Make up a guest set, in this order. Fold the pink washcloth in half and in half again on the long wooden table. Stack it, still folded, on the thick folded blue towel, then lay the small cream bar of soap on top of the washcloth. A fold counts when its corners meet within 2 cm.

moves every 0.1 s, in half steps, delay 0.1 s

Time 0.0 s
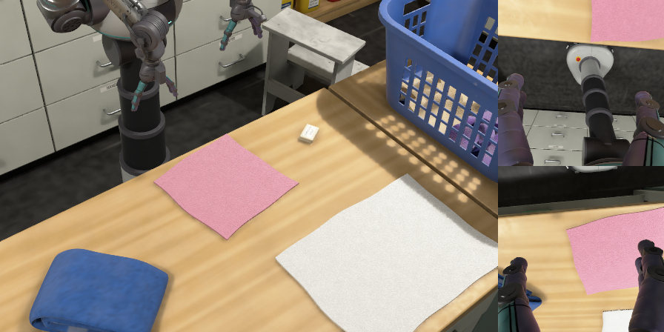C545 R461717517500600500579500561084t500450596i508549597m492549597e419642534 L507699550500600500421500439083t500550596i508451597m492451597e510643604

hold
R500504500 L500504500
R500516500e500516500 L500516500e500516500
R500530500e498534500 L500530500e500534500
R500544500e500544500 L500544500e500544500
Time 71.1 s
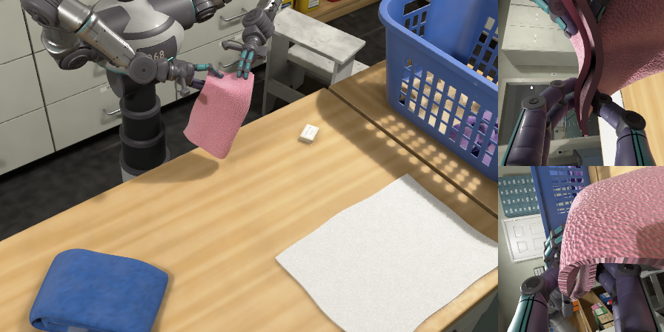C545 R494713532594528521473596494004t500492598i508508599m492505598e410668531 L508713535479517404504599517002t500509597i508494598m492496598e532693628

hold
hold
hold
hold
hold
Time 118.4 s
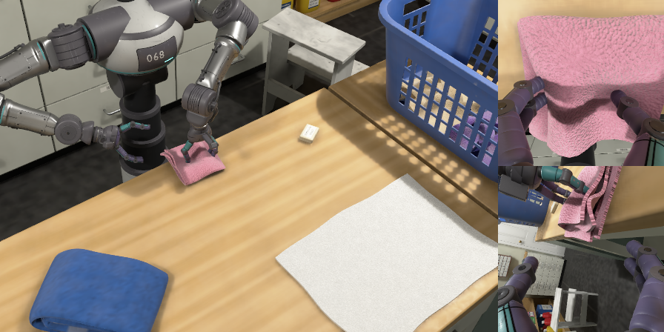C545 R450759526596527508483578439072t500459596i508541597m492541597e359725526 L485762521500600499412500453049t500530596i508469597m492470597e503698569

R496500502465488492500 L497504506t500500501
R496500502465490492500 L497504506t500501500
R496502502465490492500 L497504506i500502500
R496502500463490492500 L497504506
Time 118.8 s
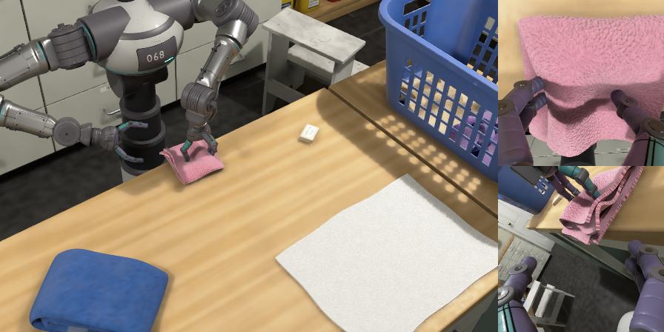C545 R450759526597523509493560420072t500458596i508541597m492541597e358726528 L484762521500600499412499453049t500530596i508469597m492470597e503698569

R496500502463490492500 L497504506
R496500502463490492500 L497504506
R496502502465490492500 L497504506t500501500
R498502502465492492500 L497504506
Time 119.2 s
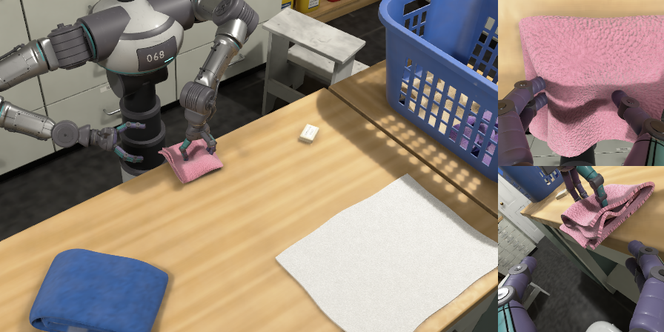C545 R449759527598520510502539408072t500458596i508541597m492541597e357728529 L484763522500600499412499453050t500531596i508469596m492470597e503697569

R498502502463492492500 L497504506i500502501
R498502502463492492500
R496502502463492492500 L496504504
R496504502463492492500 L497504506
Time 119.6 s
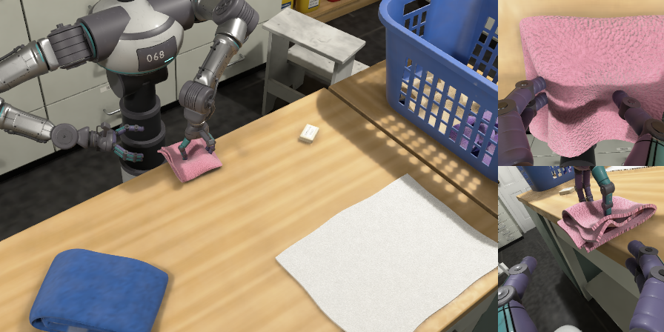C545 R448760527598516511509513401072t500458596i508541597m492541597e356730531 L483763523500600499412500453050t500531596i508470597m492470597e503697570

R496504502463492492500 L497504506
R498504502465494492500 L497504506
R498504502465494490500 Lt500500501
R498504502463494490500 L496504504i500501500
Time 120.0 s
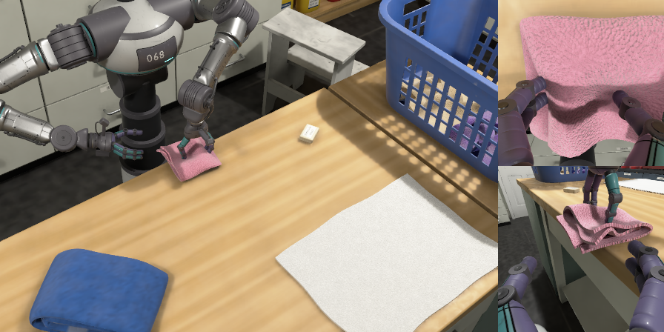C545 R448761528599512512514482403072t500458596i508541597m492541597e356734534 L483762524500600499412500453050t500531596i508470597m492470597e503696570

R498506502463494492500 L497504506
R498506502463496492500 L497504506
R498506502463496490500e499514510 L497504506
R498506502463496490500 Li500501500
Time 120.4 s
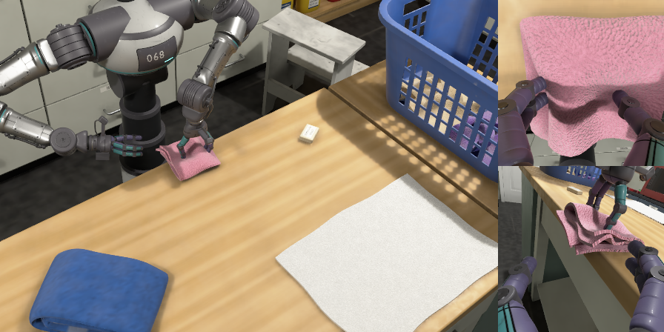C545 R448762528599509512515458411072t500458596i508541597m492541597e355737536 L482762524500600499412499453050t500531596i508470597m492470597e503696570

R498506502463496492500 L496504504
R498506502463496492500 L497504506
R498506502463496492500 L497504506
R498508502463496490500 L496504504i500501500
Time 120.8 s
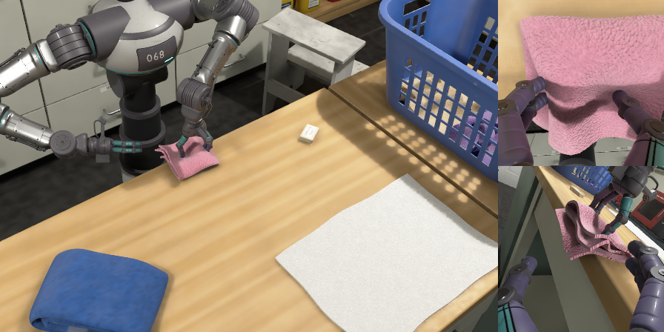C545 R447763528599506513514431428072t500458596i508541597m492541597e355741539 L482762525500600499412499453050t500531596i508470597m492470597e503695570

R498508502463498490500 L496504504
R498506502467498492500
R498504502479498496500 L498504504
hold
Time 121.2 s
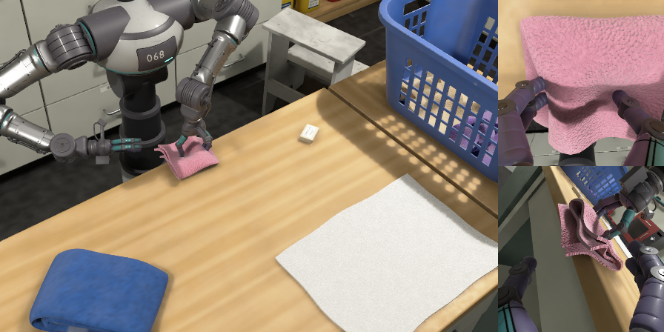C545 R447765529599504514511419443072t500458596i508541597m492541597e356744542 L481762525500600499412499453050t500531596i508470597m492470597e503695570

hold
R500500500500500500500
R500500498498500498500t500498500i500502500m500502500 Lt500500499
R506506495491502489500t500496500i500504500m500504500
R515514494484504480500 Li500501500
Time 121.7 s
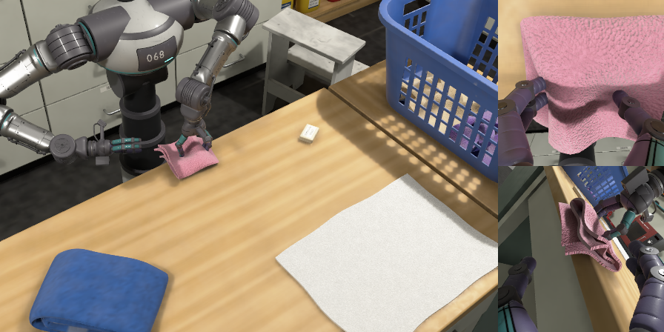C545 R447765528599501513508416446076t500456596i508544597m492543597e356747543 L481763525500600499412499453050t500531595i508470597m492470597e503695570

R521518494481506474500 Li500501500
R527516493481506474500m500501500 Lt500499501i500500501
R532512495484504480500 Li500499500
R536506496489502487500
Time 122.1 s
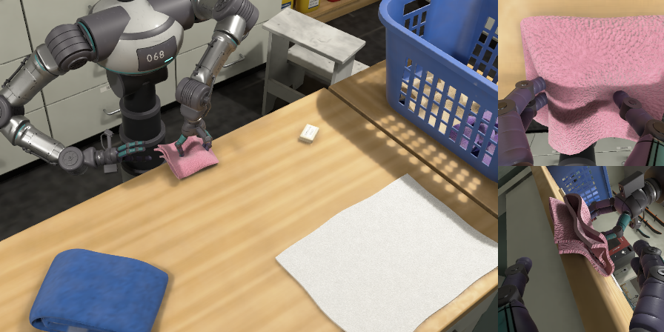C545 R454768527598484510489410458080t500454596i508545597m492545597e364760549 L481763525500600499412500453050t500531596i508470597m492470597e503695570

R536500498495502494500
R534498500
R532494503
R530492503500500500500 Li500500501
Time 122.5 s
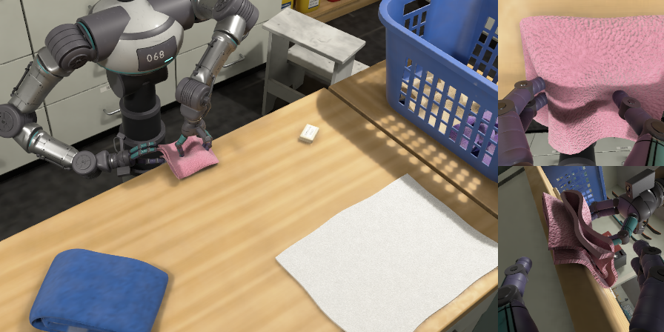C545 R460768527598482510488409459081t500454596i508545597m492545597e370764547 L481763525500600499412500453050t500531596i508470596m492470597e503695570

R529490505
R525490505
R514494502
Lt500499501
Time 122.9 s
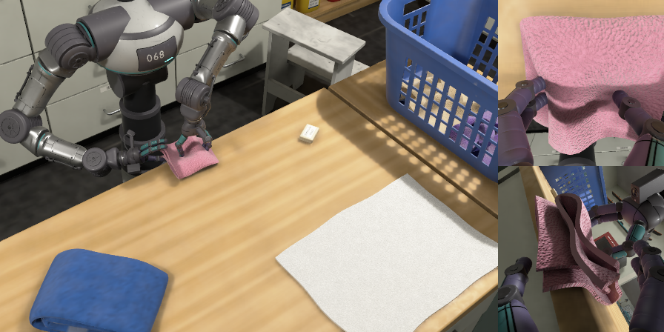C545 R465766528598482510488409459081t500454596i508545597m492545597e373765545 L481762525500600499412499453050t500531596i508470597m492470597e503695570

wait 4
R500502500
hold
hold
Li500500499
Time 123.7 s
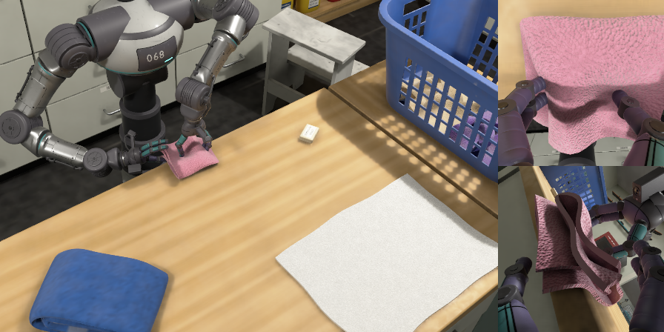C545 R465767527598482510488409459076t500456596i508544597m492543597e373765545 L481762525500600499412499453050t500531596i508470596m492470597e503695570

Lt500499500
Rt500502500i500499500m500498500
Rt500505500i500496500m500495500
Li500500501
Rt500504500i500496500m500496500
Ri500496500m500496500
Rt500502500m500496500
Rt500502500i500496500m500496500
Rt500503500i500496500m500495500 Lt500499500
Rm500495500
Rt500503500i500496500m500495500
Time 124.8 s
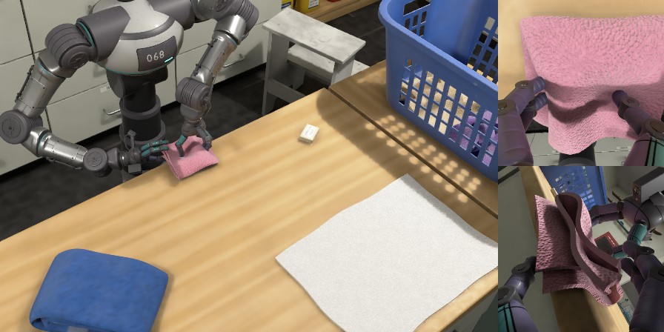C545 R465767527598482510488409459061t500463596i508536597m492534597e373765545 L481762525500600499412499453050t500531596i508470597m492470597e503695570

Rt500503500i500496500m500495500
Rt500503500m500495500
Rt500503500i500496500m500495500
Rt500503500i500496500m500495500
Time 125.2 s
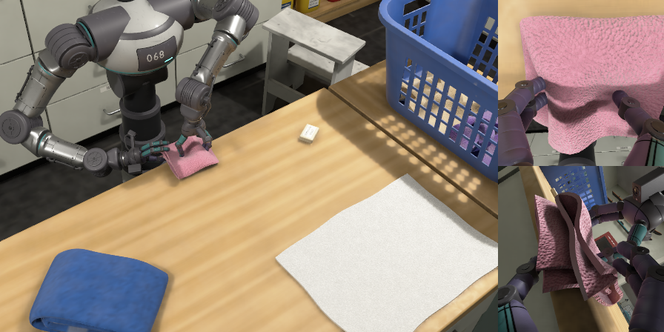C545 R465767527598482510488409459053t500466596i508532597m492528597e373765545 L481762525500600499412499453050t500531596i508470597m492470597e503695570

Rt500504500i500496500m500495500
Rt500504500i500496500m500495500
Rt500504500i500496500m500495500
Rt500503500i500495500m500495500
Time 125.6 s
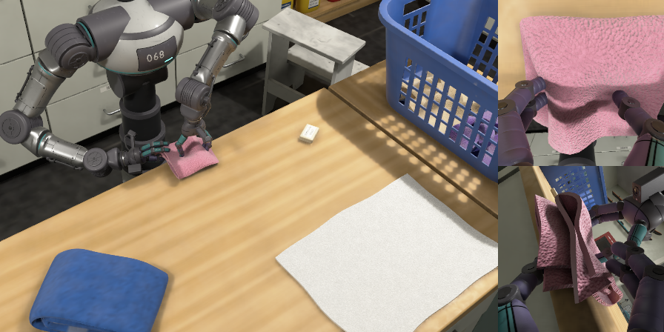C545 R465767527598482510488409459045t500470596i508528597m492523597e373765545 L481762525500600499412499453050t500531596i508470597m492470597e503695570

Rt500503500i500495500m500495500
Rt500504500i500495500m500495500
Rt500505500i500495500m500495500
Rt500505500i500494500m500495500
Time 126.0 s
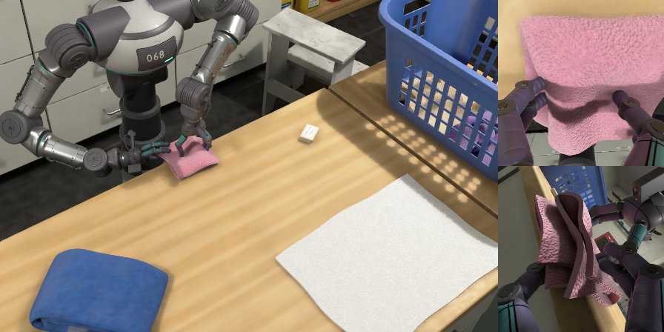C545 R465767527598482510488409459034t500475596i508521597m492517597e373765545 L481762525500600499412499453050t500531596i508470597m492470597e503695570

Rt500505500i500494500m500494500
Rt500506500i500494500m500494500
Rt500506500i500494500m500494500
Rt500506499i500494499m500493499
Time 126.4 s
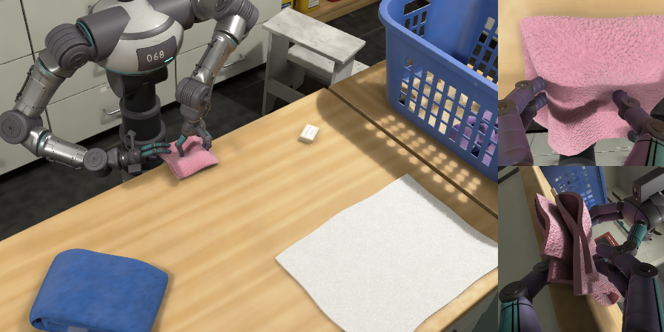C545 R465767527598482510488409459024t500480596i508515597m492514598e373765545 L481763525500600499412500453050t500531596i508470597m492470597e503695570

Rt500506500i500494500m500492499
Rt500506500i500494500m500492499
Rt500506500i500495500m500492499
Rt500507499i500494499m500496498
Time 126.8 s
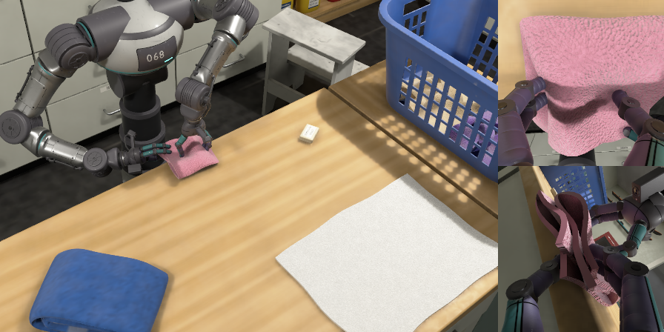C545 R465767527598482510488409459015t500485597i508509597m492512598e373765545 L481762525500600499412500453050t500531596i508470597m492470597e503695570

Rt500508499i500493499 Lt500499501
Rt500503499i500493499
Ri500493499m500496499
Ri500492499m500497499
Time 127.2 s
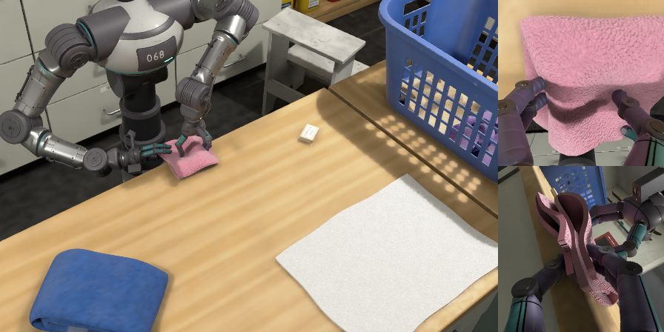C545 R465767528598482510488409459014t500485597i508507598m492513598e373765545 L481762525500600499412499453049t500531596i508470597m492470597e503695570

Ri500492499
Rm500496499 Lt500499500
Rt500512495i500491495m500491496
Rt500520491i500486492m500485494
Rt500524488i500483489m500482492
hold
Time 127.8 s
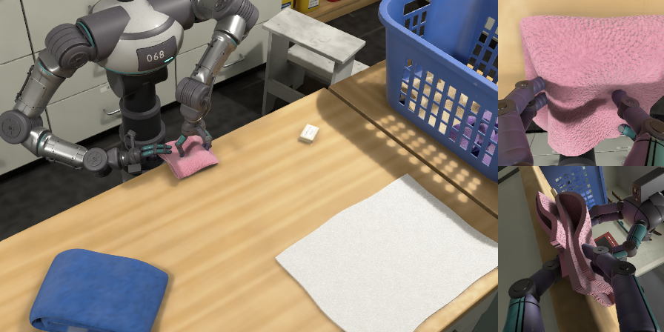C545 R465767527598482510488409459009t500488596i508504598m492510597e373765545 L481762525500600499412499453050t500531596i508470597m492470597e503695570

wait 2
Rt500520490i500484491m500485493
Rt500507497i500498498m500497498
Rt500487501i500520501m500516501
Rt500475500i500531499m500525500
Rt500474499i500531498m500525499
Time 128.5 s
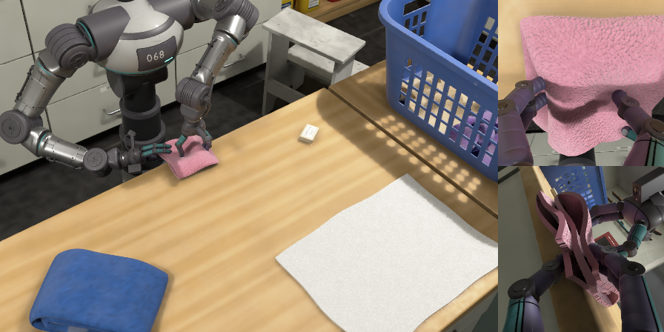C545 R465767528598482510488409459044t500472598i508526599m492528598e373765545 L481762525500600499412499453049t500531596i508470597m492470597e503695570

Rt500484498i500518497m500516498
Rt500494499i500507499m500506499 Lt500499500
Rt500499500 Lt500499500
Lt500499500
Lt500500501
Lt500500501
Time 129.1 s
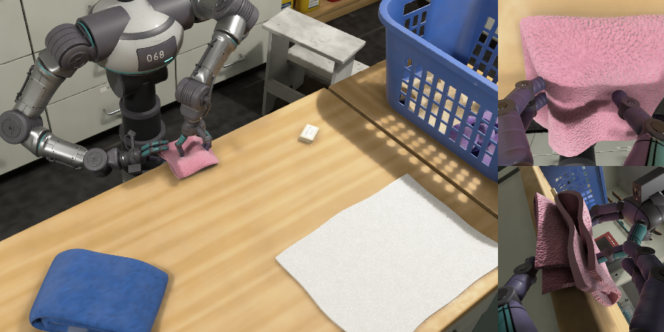C545 R465767528598482510488409459065t500462596i508538597m492538597e373765545 L481763525500600499412500453050t500531595i508470597m492470597e503695570

hold
hold
Lt500500499
hold
hold
hold
Lt500499501i500499500
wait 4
L500500502
L500488502
L500478502
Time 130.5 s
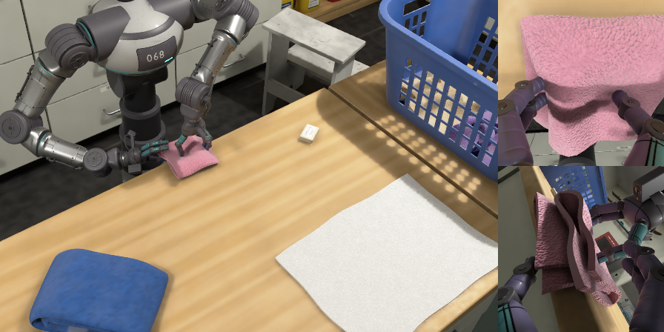C545 R465767527598482510488409459065t500462596i508538597m492538597e373765545 L481761525500600500412500453050t500531596i508469597m492470597e503694571

L500474502
L500472500
L500474500t500501500i500501500
L500478500
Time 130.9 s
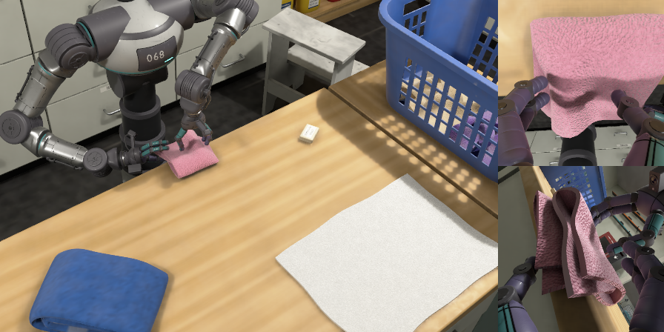C545 R465767527598482510488409459065t500462596i508538597m492538597e373765545 L481756526500600500412500453049t500530596i508469597m492470597e503691572

L500486502
hold
L500500500
hold
L502498502496498500500t500498500i500502500m500502500
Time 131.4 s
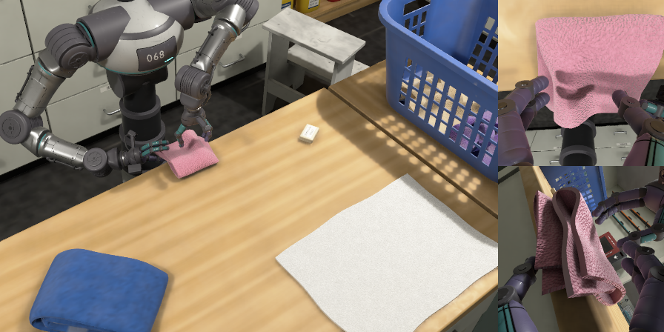C545 R465767527598482510488409459065t500462596i508538597m492538597e373765545 L481755526500600500412500453050t500531596i508470597m492470597e503691572

L509494513485492506500t500496500i500505500m500505500e529486523
L515490523475486511500t500496500i500505500
L515490527471482515500t500496500i500505500m500505500
L513492525471482515500t500496500i500505500m500505500e525464550
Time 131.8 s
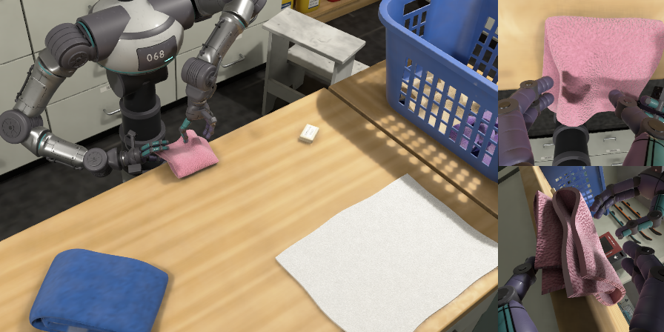C545 R465767528598482510488409459065t500462596i508538597m492538597e373765545 L484753530493598482418484446040t500526596i508475597m492475597e510686580

L511494525472484517500t500495500i500504500e511462547
L511494525472484517500t500496499m500503499e501460544
L509496523472484519500t500499500i500501500m500501500e490460539
L507498523472486519500t500499500e475460529
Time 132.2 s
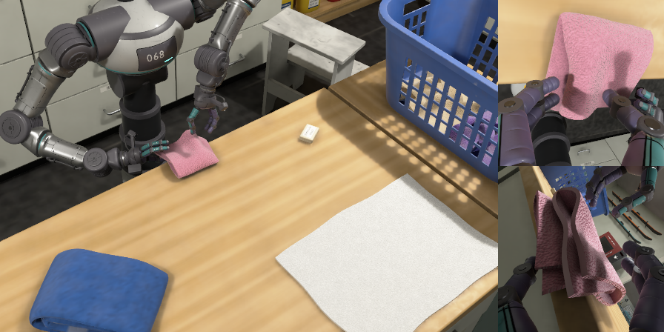C545 R465767528598482510488409459065t500462596i508538597m492538597e373765545 L485752534485592463426465442033t500522596i508478597m492478596e510677589

L502500522474486521500
L500500518474486521500m500501500
L500500516472486521500e455478497
L498502516472488521500e479494494
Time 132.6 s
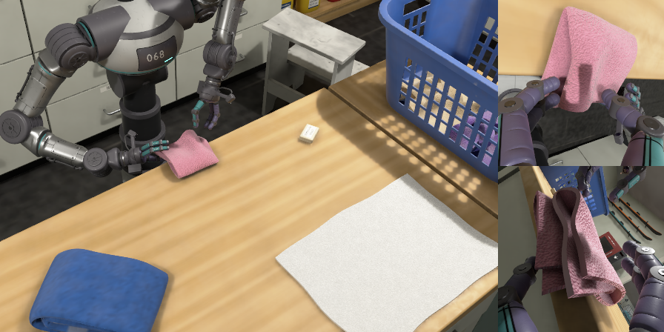C545 R465767527598482510488409459065t500462596i508538597m492538597e373765545 L486752538476578442441441445032t500522596i508478597m492479597e501671591

L498504516472488523500e505508493
L498506516472490523500e527520491
L496508517472490523500e545532491
L494512515472490523500e557544492
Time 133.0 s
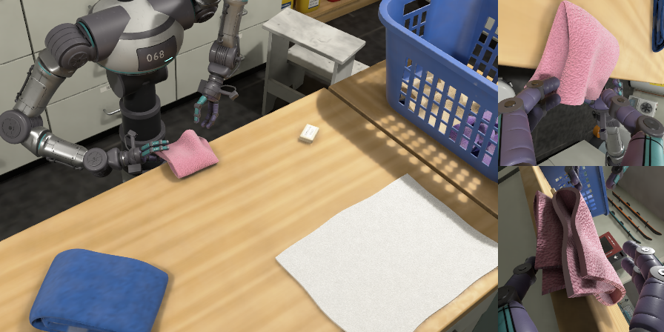C545 R465767527598482510488409459065t500462596i508538597m492538597e373765545 L485753541470562427455424454032t500522596i508478597m492479597e506674589

L494514515473492525500e559554490
L494514517475494525500
L494516517475494525500
L492518517473494525500
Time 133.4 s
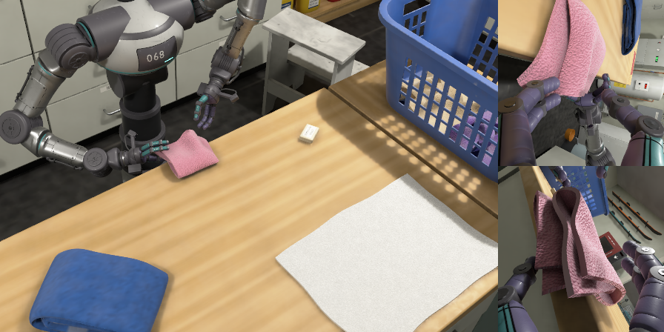C545 R465767528598482510488409459065t500462596i508538597m492538597e373765545 L484756544465541416472410468032t500522596i508478597m492479597e518687587

L492520517473494525500
L492522517475496525500
L490524515475498527500
L489522513476498523500
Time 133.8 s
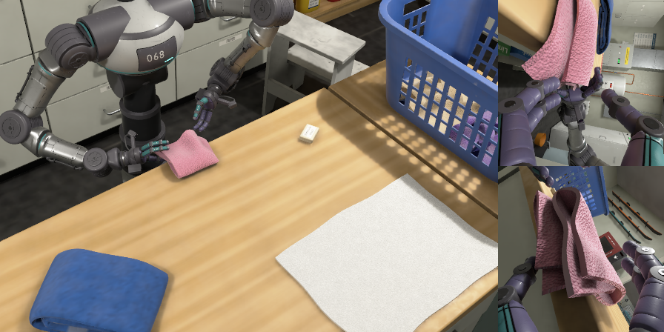C545 R465767528598482510488409459065t500462596i508538597m492538597e373765545 L482760548462517409491401486032t500522596i508478597m492479597e527706586

L495512509485498514500
hold
hold
L483502496e488504481
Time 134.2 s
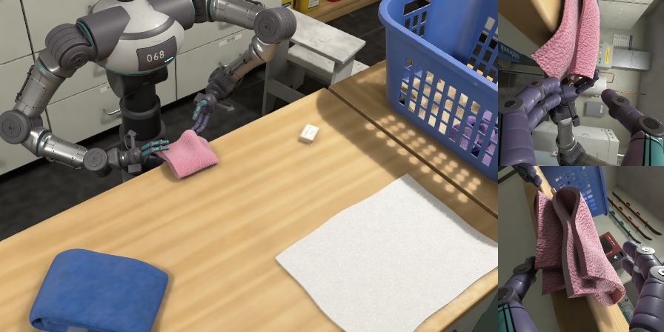C545 R465767528598482510488409459065t500462596i508538597m492538597e373765545 L481762549463508408497400492032t500522596i508478597m492479597e528712587

L471504489e481512472
L468504483e483512474
L476502480e488510483
L487500477e491502489
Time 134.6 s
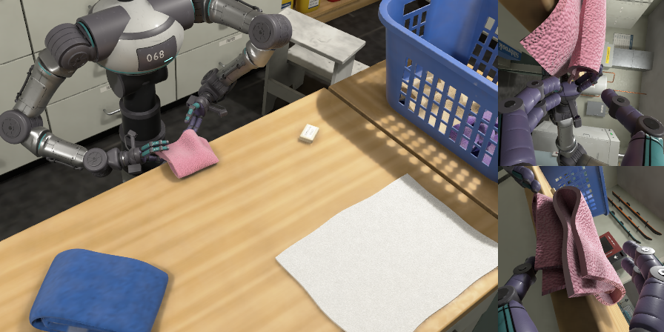C545 R465767527598482510488409459065t500462596i508538597m492538597e373765545 L475762546462508408497400492032t500522596i508478597m492479597e525714581

L497500476
L506498477
L512498479
L514498480
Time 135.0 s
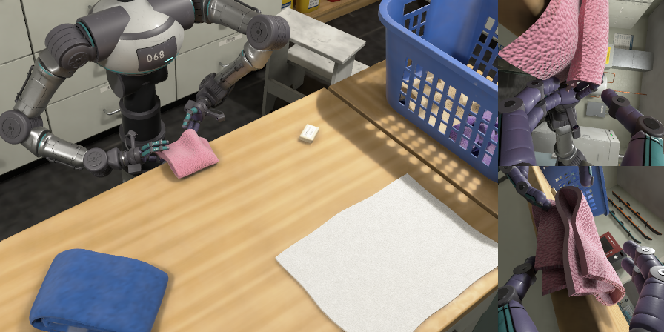C545 R465767528598482510488409459065t500462596i508538597m492538597e373765545 L476762541462509408497400492032t500522596i508478597m492479597e524713581

L512498485
L507498491
hold
hold
